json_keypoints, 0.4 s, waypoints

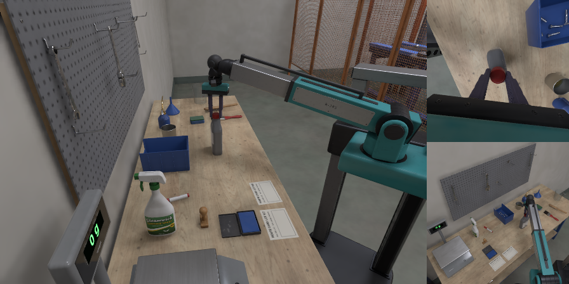R 176 -742 1120, 0 -1 -100, 41 -91 1, 39. Camera 1138 38 1659, -67 -56 -49, -63 78 -3
{"arm": {"points": [176.4, -740.9, 1240.0, 164.4, -715.2, 1119.7, 188.3, -768.7, 1120.2]}}

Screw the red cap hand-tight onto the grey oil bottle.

{"arm": {"points": [175.6, -742.9, 1217.9, 179.4, -719.0, 1097.9, 172.9, -767.2, 1097.9]}}
